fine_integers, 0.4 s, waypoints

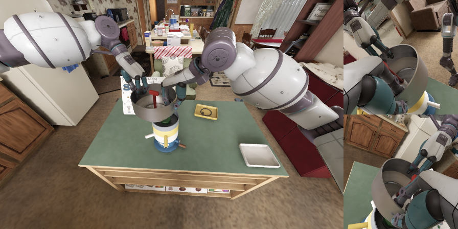R 563 -8 1144, 1 1 -100, 50 87 1, 0, tips 27 49 153, 40 66 154, 6 68 154. L 654 163 1144, 0 0 -100, 50 87 0, 0, tips 22 -48 153, 31 -64 155, 5 -66 155. Base. Head 0 45. Camera 192 0 1457, 71 0 -71, 0 -100 0
56271,-799,114447,8120,30321,208,0,2749,4899,15298,4019,6554,15394,629,6825,15389,65419,16277,114373,-8071,-30311,-12,0,2194,-4787,15265,3056,-6440,15497,531,-6558,15456,0,0,0,16,7842

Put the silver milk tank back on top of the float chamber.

56418,-4422,112985,8121,30369,93,0,2838,8236,13715,2916,4693,14543,681,5707,14843,66054,12656,112966,-8090,-30360,-17,0,2560,-8164,13687,2840,-3965,14260,648,-5311,14812,-10,-2,1,18,7841
